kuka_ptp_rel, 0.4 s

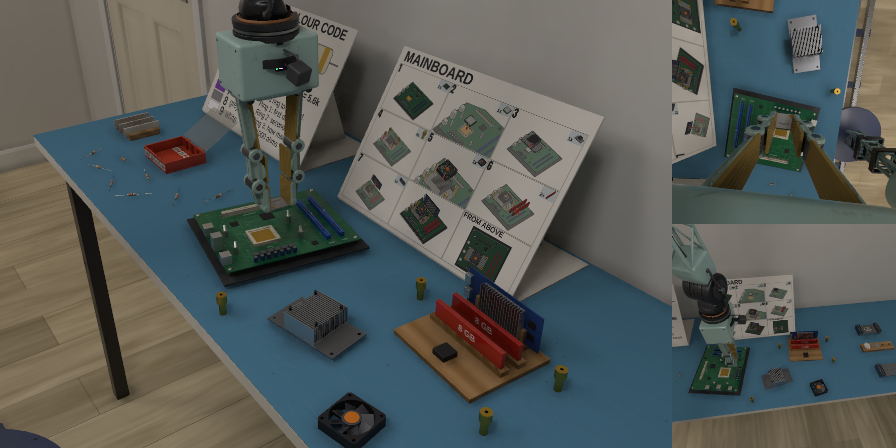R joints 31 42 124 -2 15 68, 569 -325 135, 0 -1 -100, -99 12 0, 29. Torso joints 232. Camera 75 -1125 632, 52 68 -51, 79 -61 0

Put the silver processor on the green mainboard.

PTP_REL {A1 -4.24, A2 0.36, A3 2.61, A4 -0.31, A5 -3.00, A6 8.82}
GRIP(23.8)
